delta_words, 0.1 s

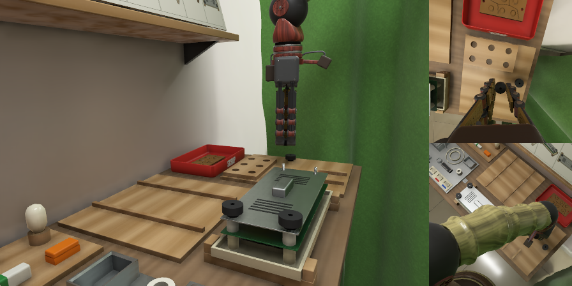R 165 149 710, 0 100 0, 26 0 96, 24. Camera 1056, -1 22 97, 100 3 0

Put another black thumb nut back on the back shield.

R left 6 up 23 near 19 ccw 25 close 6
